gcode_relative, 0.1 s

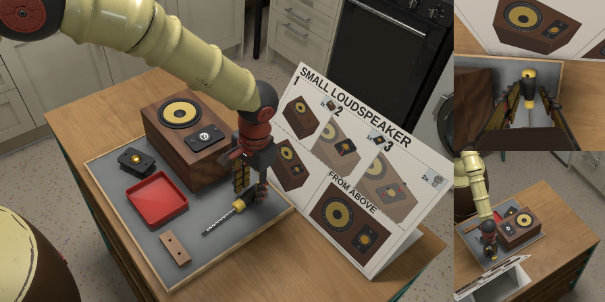R 583 -295 52, 0 0 -100, -13 -99 0, 46. Camera 120 -608 803, 52 43 -74, 64 -77 0

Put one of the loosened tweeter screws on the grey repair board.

G91 G1 X-2.1 Y6.7 Z17.0 A0.0 B0.0 C0.0 S18.2
